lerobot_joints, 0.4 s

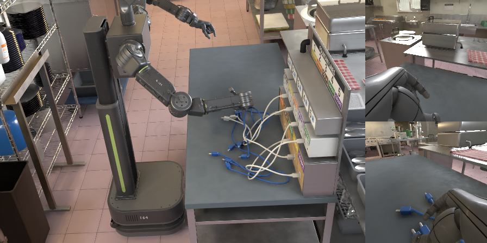R joints 47 32 -46 62 103 -72 -23, 548 -136 62, -47 48 -74, 72 70 -1, 15, tips 12 20 105, 12 59 106, 6 36 63, -8 34 56, -18 33 50. L joints 36 107 -53 135 37 -33 122, 446 355 228, 42 -50 -76, -77 -64 0, 17, tips 13 -19 104, 13 -60 105, 5 -37 62, -8 -34 56, -18 -33 50. Torso joints 722. Base. Camera 412 -1928 1178, -7 83 -55, 100 2 -9
{"right_j1.pos": 46.7, "right_j2.pos": 32.1, "right_j3.pos": -45.7, "right_j4.pos": 61.9, "right_j5.pos": 103.2, "right_j6.pos": -71.6, "right_j7.pos": -23.3, "right_grip.pos": 18, "right_thumb_x.pos": 12.3, "right_thumb_y.pos": 20.1, "right_thumb_z.pos": 104.7, "right_index_x.pos": 12.5, "right_index_y.pos": 59.1, "right_index_z.pos": 105.9, "right_middle_x.pos": 5.6, "right_middle_y.pos": 36.1, "right_middle_z.pos": 62.6, "right_ring_x.pos": -8.2, "right_ring_y.pos": 34.2, "right_ring_z.pos": 55.7, "right_little_x.pos": -17.6, "right_little_y.pos": 33.2, "right_little_z.pos": 49.6, "left_j1.pos": 36.1, "left_j2.pos": 106.9, "left_j3.pos": -52.5, "left_j4.pos": 134.8, "left_j5.pos": 37.5, "left_j6.pos": -32.8, "left_j7.pos": 122.5, "left_grip.pos": 21, "left_thumb_x.pos": 12.8, "left_thumb_y.pos": -18.6, "left_thumb_z.pos": 104.4, "left_index_x.pos": 12.9, "left_index_y.pos": -59.9, "left_index_z.pos": 105.4, "left_middle_x.pos": 5.4, "left_middle_y.pos": -36.8, "left_middle_z.pos": 62.0, "left_ring_x.pos": -8.3, "left_ring_y.pos": -34.3, "left_ring_z.pos": 56.1, "left_little_x.pos": -17.8, "left_little_y.pos": -32.8, "left_little_z.pos": 50.2, "t1.pos": 722.1, "forward.pos": 0.0, "left.pos": 0.0, "turn_left.pos": 0.0}

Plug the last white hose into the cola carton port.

{"right_j1.pos": 57.0, "right_j2.pos": 31.5, "right_j3.pos": -65.0, "right_j4.pos": 44.6, "right_j5.pos": 121.1, "right_j6.pos": -83.1, "right_j7.pos": -45.9, "right_grip.pos": 19, "right_thumb_x.pos": 12.2, "right_thumb_y.pos": 20.2, "right_thumb_z.pos": 104.7, "right_index_x.pos": 12.1, "right_index_y.pos": 59.6, "right_index_z.pos": 105.8, "right_middle_x.pos": 5.6, "right_middle_y.pos": 36.2, "right_middle_z.pos": 62.7, "right_ring_x.pos": -8.2, "right_ring_y.pos": 34.2, "right_ring_z.pos": 55.8, "right_little_x.pos": -17.4, "right_little_y.pos": 33.2, "right_little_z.pos": 49.6, "left_j1.pos": 36.1, "left_j2.pos": 107.0, "left_j3.pos": -52.4, "left_j4.pos": 134.8, "left_j5.pos": 37.7, "left_j6.pos": -32.8, "left_j7.pos": 122.4, "left_grip.pos": 21, "left_thumb_x.pos": 12.7, "left_thumb_y.pos": -18.8, "left_thumb_z.pos": 104.3, "left_index_x.pos": 12.7, "left_index_y.pos": -59.0, "left_index_z.pos": 105.4, "left_middle_x.pos": 5.3, "left_middle_y.pos": -36.9, "left_middle_z.pos": 61.9, "left_ring_x.pos": -8.3, "left_ring_y.pos": -34.2, "left_ring_z.pos": 56.2, "left_little_x.pos": -17.7, "left_little_y.pos": -32.8, "left_little_z.pos": 51.0, "t1.pos": 721.7, "forward.pos": 0.0, "left.pos": -0.1, "turn_left.pos": 0.0}
